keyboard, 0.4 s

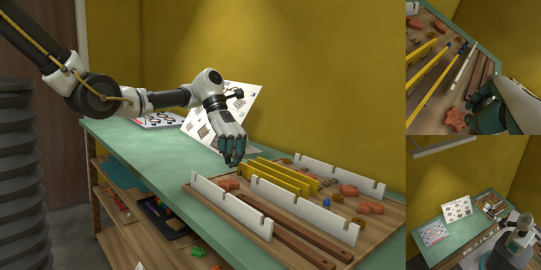R 88 258 671, 0 100 0, 54 0 -84, 6, tips 15 35 124, 23 56 126, 7 57 125, -10 40 66, -22 39 60. Base. Camera 1126, 1 27 96, 100 -5 0

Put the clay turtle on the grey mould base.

> f11 e1 z26 thumb 0 -18 0 index 1 20 0 middle 0 20 0
